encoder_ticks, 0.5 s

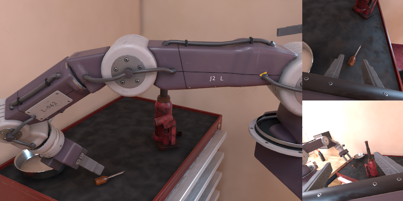R joints 24 35 112 69 97 35, 399 -74 360, 5 99 -10, 100 -6 -7, 110. L joints 71 80 44 33 85 43, 327 533 73, 39 -55 -74, -82 -58 0, 46. Torso joints 855. Camera -332 567 523, 88 -26 -39, -28 -96 1
2325,2443,3317,2830,3150,2449,110,2859,2956,2549,2423,3017,2533,46,855

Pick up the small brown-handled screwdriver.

2325,2443,3317,2830,3150,2449,110,2835,3009,2574,2441,2941,2505,46,855
